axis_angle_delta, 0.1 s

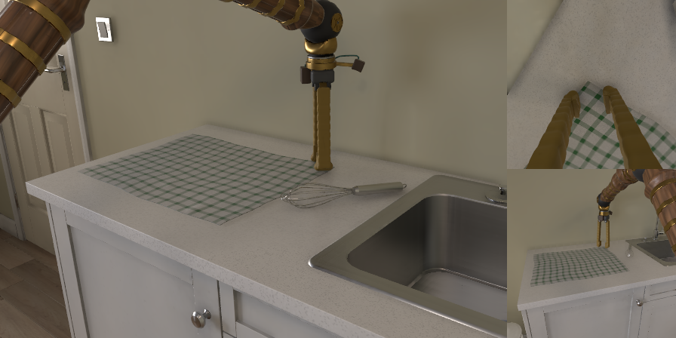R 1061 -74 939, 0 0 -100, -73 -69 0, 44. Camera 24 -800 1377, 69 64 -34, 66 -75 -5

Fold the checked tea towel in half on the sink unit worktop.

position: 0.0 0.0 -0.3; rotation: 0.79 -0.61 0.05 0.1
